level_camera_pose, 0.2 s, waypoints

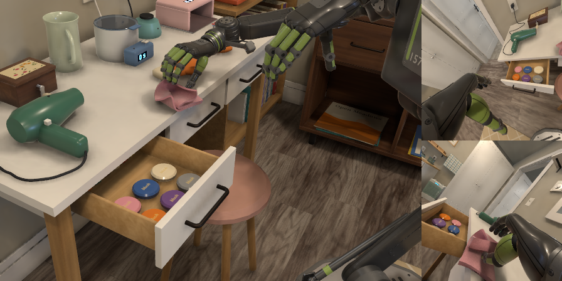R -48 535 1074, -41 77 -49, -49 -63 -60, 52, tips 15 13 125, 21 80 125, 4 80 125, -13 81 122, -28 82 109. L 170 321 728, 0 100 0, 96 0 28, 96, tips 15 12 123, 21 -106 124, 4 -106 125, -13 -107 122, -28 -104 102. Camera 706, 3 55 83, 100 -5 0
R488634518459577451451437440052t500500500i500500500m500500500r500500500l500500500 L543580432500600500596500528096t500500500i500500500m500500500r500500500l500500500

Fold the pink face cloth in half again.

Rr500500501l500501500
